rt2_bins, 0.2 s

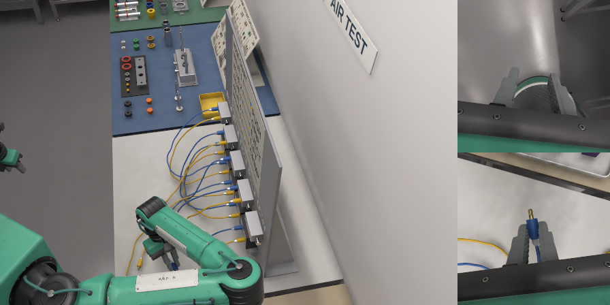R 367 -321 122, -16 -34 -93, -90 43 0, 14. L 394 347 163, 25 9 -96, 34 -94 0, 40. Base. Camera -95 -759 1355, 58 31 -76, 47 -88 0

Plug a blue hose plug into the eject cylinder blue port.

0 134 134 147 128 127 154 254 128 128 128 128 128 128 163 128 128 128
